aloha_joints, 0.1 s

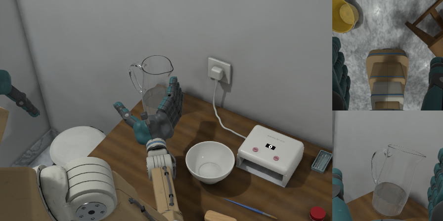R joints 2 27 79 26 17 77, 646 -462 166, 99 -7 12, -10 -97 24, 156, tips 0 -101 178, 43 98 181, 14 98 181, -14 98 181, -43 98 181. L joints 63 -9 59 4 -117 116, 620 -9 229, -1 0 -100, 0 -100 0, 156, tips 0 97 180, 43 -93 183, 14 -93 183, -14 -93 183, -43 -93 183. Torso joints 497. Camera -649 -286 1388, 70 -13 -70, -22 -98 -4
[1.102, -0.160, 1.025, 0.078, -2.033, 2.017, 1.00, 0.000, 0.097, 0.180, 0.043, -0.093, 0.183, 0.014, -0.093, 0.183, -0.014, -0.093, 0.183, -0.043, -0.093, 0.183, 0.034, 0.466, 1.374, 0.457, 0.292, 1.345, 1.00, 0.000, -0.101, 0.178, 0.043, 0.098, 0.181, 0.014, 0.098, 0.181, -0.014, 0.098, 0.181, -0.043, 0.098, 0.181, 0.497]

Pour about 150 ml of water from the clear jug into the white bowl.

[1.102, -0.160, 1.025, 0.078, -2.034, 2.017, 1.00, 0.000, 0.097, 0.180, 0.043, -0.093, 0.183, 0.014, -0.093, 0.183, -0.014, -0.093, 0.183, -0.043, -0.093, 0.183, 0.074, 0.435, 1.300, 0.660, 0.271, 1.196, 1.00, 0.000, -0.101, 0.178, 0.043, 0.098, 0.180, 0.014, 0.098, 0.180, -0.014, 0.098, 0.180, -0.043, 0.098, 0.180, 0.497]
